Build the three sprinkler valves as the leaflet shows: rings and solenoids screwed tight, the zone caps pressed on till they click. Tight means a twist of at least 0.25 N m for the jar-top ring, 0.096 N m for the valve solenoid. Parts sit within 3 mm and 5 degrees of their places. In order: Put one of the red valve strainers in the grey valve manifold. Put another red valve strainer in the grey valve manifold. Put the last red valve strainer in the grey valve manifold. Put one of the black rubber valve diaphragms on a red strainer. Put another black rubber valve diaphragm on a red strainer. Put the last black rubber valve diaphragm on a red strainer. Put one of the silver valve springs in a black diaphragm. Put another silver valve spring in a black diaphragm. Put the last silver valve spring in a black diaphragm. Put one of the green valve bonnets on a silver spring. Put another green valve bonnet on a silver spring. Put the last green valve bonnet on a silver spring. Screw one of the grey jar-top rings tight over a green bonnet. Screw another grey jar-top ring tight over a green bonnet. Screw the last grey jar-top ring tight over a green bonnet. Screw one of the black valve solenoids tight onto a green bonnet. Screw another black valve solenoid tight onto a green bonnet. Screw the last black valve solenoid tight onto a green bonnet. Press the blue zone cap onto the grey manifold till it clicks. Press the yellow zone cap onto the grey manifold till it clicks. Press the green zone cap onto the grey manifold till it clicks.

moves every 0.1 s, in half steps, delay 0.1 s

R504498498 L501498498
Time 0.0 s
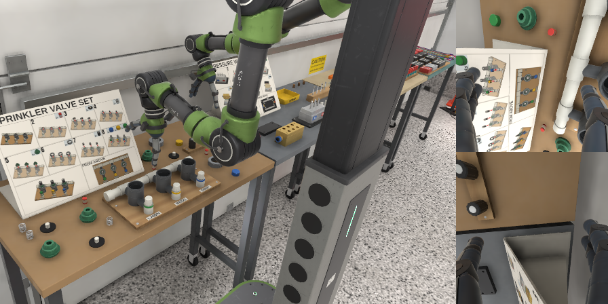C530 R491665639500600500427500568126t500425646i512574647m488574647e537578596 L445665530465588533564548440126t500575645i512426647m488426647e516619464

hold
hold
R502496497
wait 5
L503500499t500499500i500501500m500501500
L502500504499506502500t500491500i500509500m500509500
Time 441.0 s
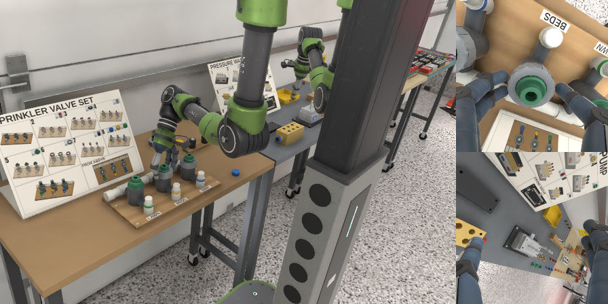C530 R582635644492571570492429570126t500425646i512574647m488574647e594610536 L465678514500600500462500408056t500537646i512464647m488464647e520610460

Lt500497499i500502499m500502499
Lt500492498i500506498m500505498
Lt500487496i500510497m500509497
Lt500486497i500511498m500510498
L501498498500504500500t500486497i500512498m500511498
L503498499500512500500
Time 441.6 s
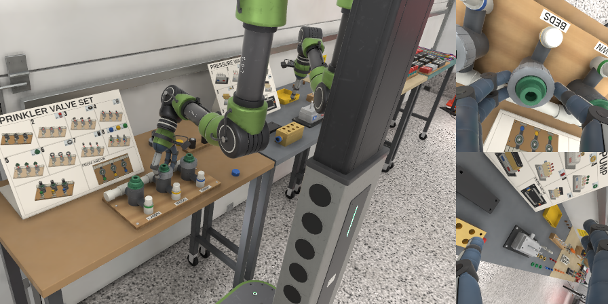C530 R582635644492571570492429570126t500425646i512574647m488574647e594610536 L465678514500600500462500408050t500533645i512466647m488467646e520610460

L503498499500522500500
L504498498500534500500
L503498499500542500500
L503498499500546500500
L503498499499548502500
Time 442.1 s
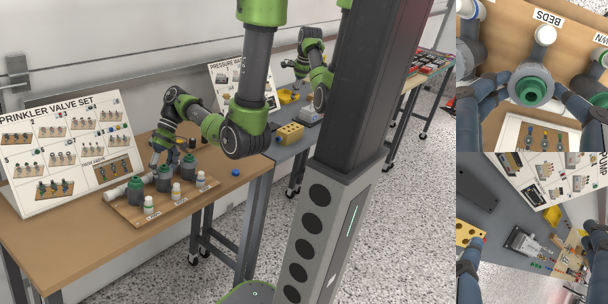C530 R582635644492571570492429570126t500425646i512574647m488574647e594610536 L465678515500600500447500415050t500533645i512466647m488467646e521610458

L503498499500550500500
L503498499500550500500
L504498498502550501500
L504498498502550501500
L504498498502550501500
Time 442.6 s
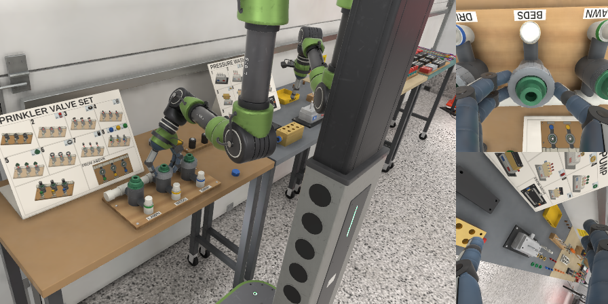C530 R582635644492571570492429570126t500425646i512574647m488574647e594610536 L465678515500600500422500438050t500534645i512467647m488467646e524610453

L504498498500548500500
L504498498500548500500
L504498498500548500500
L502498497500550500500
L502498497502550501500
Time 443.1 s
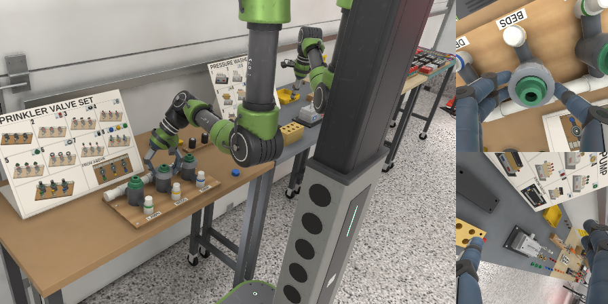C530 R582635644492571570492429570126t500425646i512574647m488574647e594610536 L465678515500600500404500471050t500534645i512467647m488468646e528609447

L502498497502550501500
L502498497502550501500
L502498497500550500500
L502498497500548500500
L502498497499548502500
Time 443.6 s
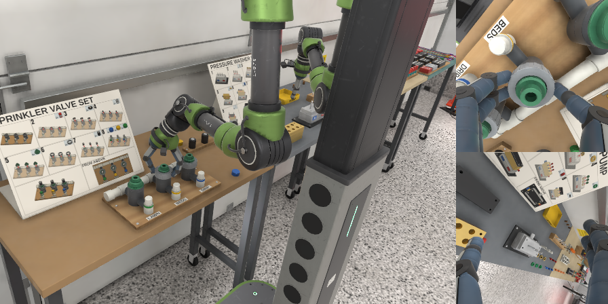C530 R582635644492571570492429570126t500425646i512574647m488574647e594610536 L465678515500600500400500502050t500534645i512467647m488468646e531608444

L502498497502548501500
L503498495502550501500
L503498495500550500500
L503498495500550500500
L503498495500546500500
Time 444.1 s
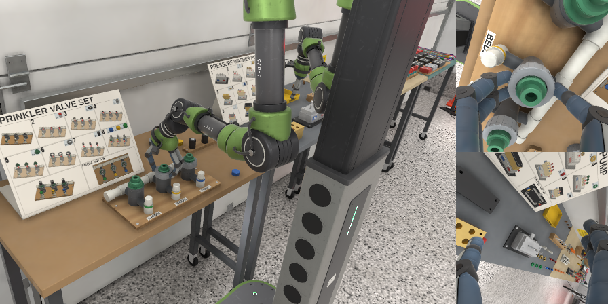C530 R582635644492571570492430571126t500425646i512574647m488574647e594610536 L465678515500600500407500536050t500534645i512467647m488468646e535607442

L501498494500538500500
L501498494500526500500
hold
hold
hold
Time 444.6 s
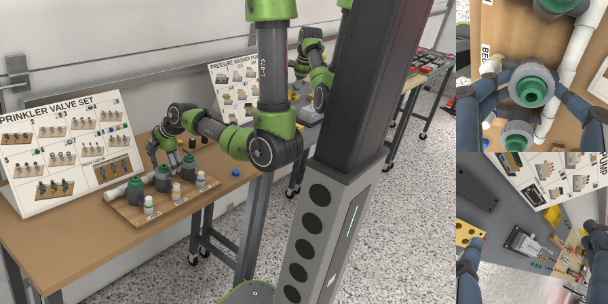C530 R582635644492571570492430571126t500425646i512574647m488574647e594610536 L465678515500600500418500557050t500534645i512467647m488468646e537607442

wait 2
Lt500493499i500505499m500505499
Lt500499500i500501500m500501500
Lt500501500i500498500m500498500
Lt500502500i500497500m500497500
Lt500503500i500496500m500496500
L501500498t500507500i500492500m500492500
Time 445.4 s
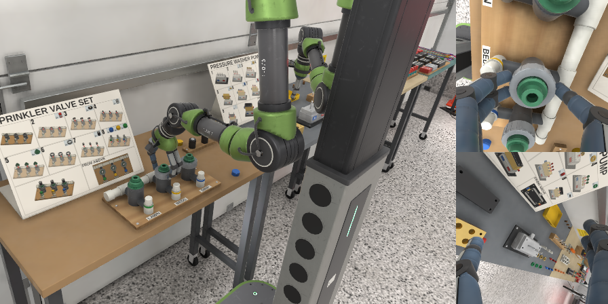C530 R582635644492571570492430571126t500425646i512574647m488574647e594610536 L465678514500600500418500558054t500537646i512466647m488466647e537606442

Lt500508500
Lt500504500
Lm500497500
hold
L501498498502492501500
L501498498502478501500
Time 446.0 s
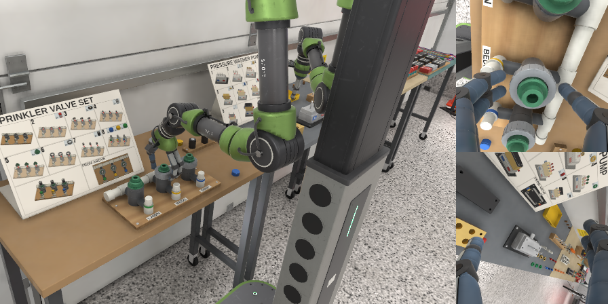C530 R582635644492571570492429570126t500425646i512574647m488574647e594610536 L465678514500600500418500558069t500544646i512458647m488458647e537606442

L501500498500454500500
L503500499500428500500
L500500500500404500500
L500500500499384502500
L498498499499374502500
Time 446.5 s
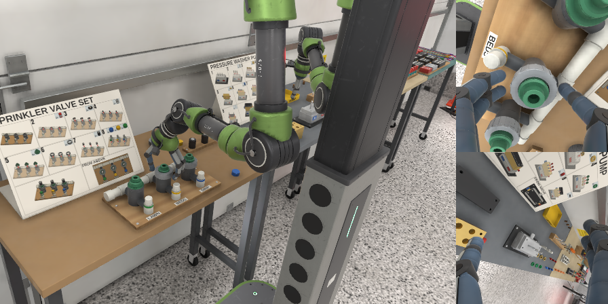C530 R582635644492571570492429570126t500425646i512574647m488574647e594610536 L466678514501600500403501526069t500544646i512458647m488458647e534607442

L497498501499368502500
L497498501499368502500
L498498499499372502500
L500498500497384501500
L501498498498404499500
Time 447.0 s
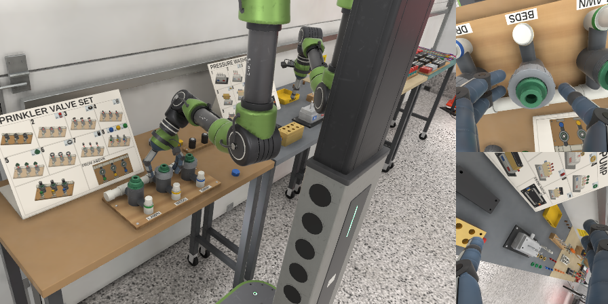C530 R582635644492571570492429570126t500425646i512574647m488574647e594610536 L465678514500600501420500441069t500544646i512458647m488458647e525610452

L501498498498428499500
L501498498498450499500
L501498498498468499500
hold
hold
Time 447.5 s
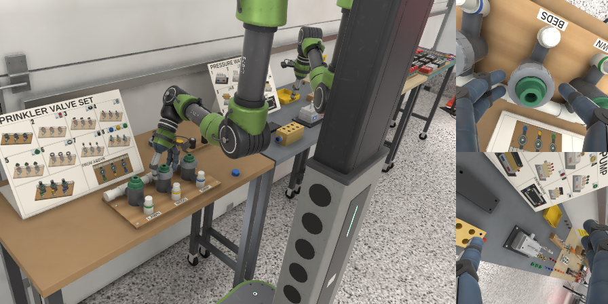C530 R582635644492571570492429570126t500425646i512574647m488574647e594610536 L465678514499600500459499409069t500544646i512458647m488458647e520610460

L501500498
hold
hold
Lt500492500i500508500m500508500
Lt500488500i500512500m500512500
Lt500488500i500512500m500512500
